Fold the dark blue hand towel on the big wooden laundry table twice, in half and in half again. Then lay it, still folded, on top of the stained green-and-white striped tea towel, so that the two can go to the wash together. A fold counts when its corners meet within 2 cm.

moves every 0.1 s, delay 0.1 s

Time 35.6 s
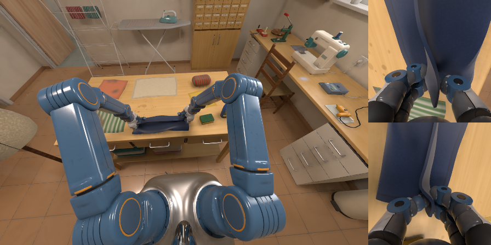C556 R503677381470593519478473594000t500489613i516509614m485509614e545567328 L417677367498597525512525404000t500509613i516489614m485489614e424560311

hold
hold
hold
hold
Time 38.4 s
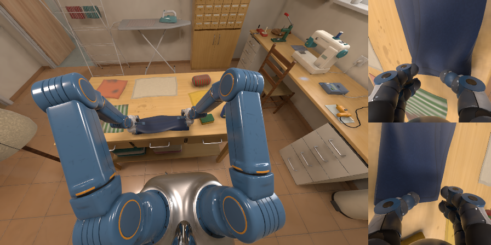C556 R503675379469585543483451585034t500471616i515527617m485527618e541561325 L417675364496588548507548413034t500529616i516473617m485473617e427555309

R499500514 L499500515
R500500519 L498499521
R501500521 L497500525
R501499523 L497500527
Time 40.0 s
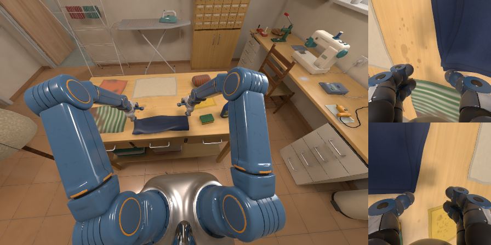C556 R503663391470589534482460590053t500462616i515537618m485537618e545561325 L416663380497592539507539408052t500538616i516463617m485463617e422556307

R501489460491499499500 L504489460492500499500
R500494474 L503494474495500500500
R500499491498500500500
L500501500
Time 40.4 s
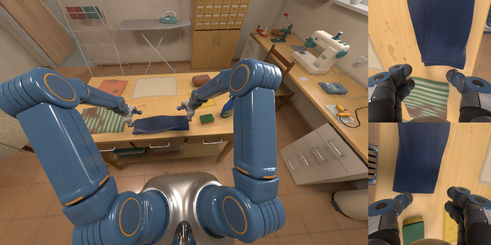C556 R503659379470592526482468593056t500460616i515539618m485539618e545551321 L417659367498595530508530405055t500540616i516462617m485462617e422548302

R500500501
hold
hold
L500499500
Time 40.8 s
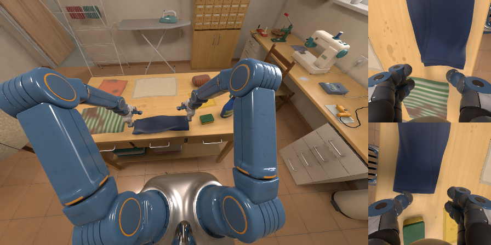C556 R503659378470592525482469593056t500460616i515539618m485539618e546551320 L417659367498595530508530405055t500540616i516461617m485462617e422548301

R500499500 L500499500
hold
hold
hold
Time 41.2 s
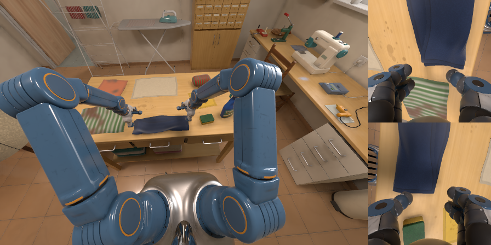C556 R503659378470592525482469593056t500460616i515539618m485539618e546551320 L417659367498595530508530405055t500540616i516461617m485462617e422548301

R500500500
R504498496 L508500497499504500500t500506500i500495500m500495500
R511495487498501498500 L523500490498511501500t500511500i500489500m500489500
R516493481497502497500 L532500485498515503500t500516500i500484500m500484500
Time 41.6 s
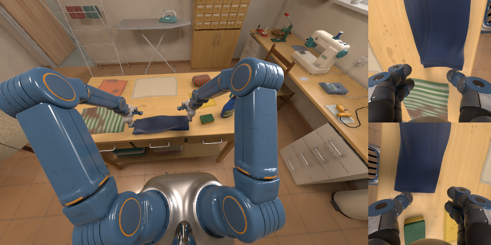C556 R505659377471593524482470593056t500460616i515539618m485539618e546551319 L420659366499596529503529404060t500542616i516460617m485460617e422547301

R517492480497502497500 L534501484498516503500t500518500i500482500m500481500
R517493481497502497500 L533502486497517502500t500519500i500482500m500483500
R516493482497501497500 L531502488497517502500t500518499i500482499m500482499
R515493482497501497500 L530502488497516503500m500487499
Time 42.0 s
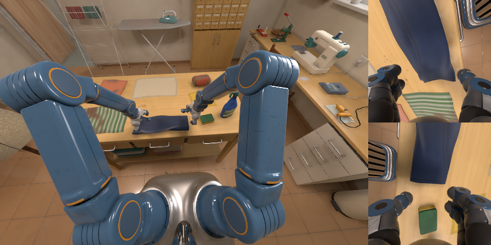C556 R512655368476595521483475595056t500460616i515539618m485539618e547544315 L434660360502597525478525406100t500562617i516440618m485440618e428544301

R517493481497502497500 L530502488497516503500
R517493481497502497500 L529503489497517502500
R515493482497501497500 L527503490498517502500
R514493483497501497500 L525503491498516502500
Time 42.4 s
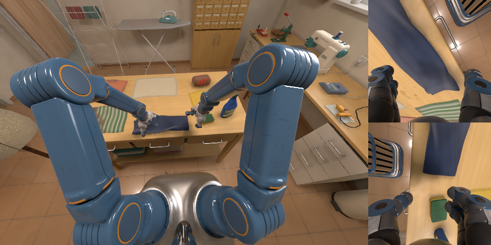C556 R519652360480596518485479597056t500460616i515539618m485539618e549538310 L447661355504598520453520414115t500572615i516430617m485429617e433543303

R516494483497502497500 L524504491497516502500
R515494483497502497500 L524504492497517502500
R514494483497501497500 L523504493497517503500
R514493484497501497500 L521504493497516503500
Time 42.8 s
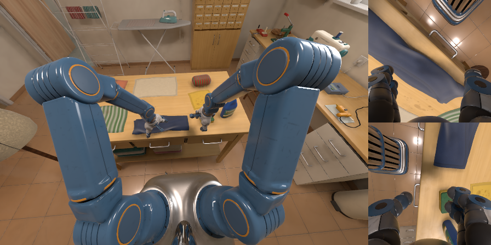C556 R526650353485598514486484598056t500460616i515539618m485539618e551534304 L458663351505599515432515428115t500572615i516430617m485429617e438544305

R515493484497502497500 L520505494498516502500
R514494483497502497500 L519505495498517502500
R514494484497501497500 L517505495497517502500
R514494484497501497500 L516505495497516502500
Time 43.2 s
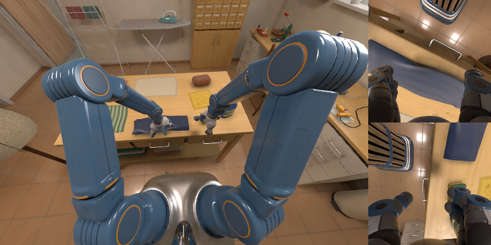C556 R533647345490599509488490599056t500460616i515539618m485539618e553529298 L468665349504599509414508450115t500572615i516430617m485429617e442547308

R513494484497502497500 L515505495498516502500
R514494485497502497500 L514506496498517503500
R514494484497501497500 L513506497497517503500
R513494485497501497500 L512506497497516502500
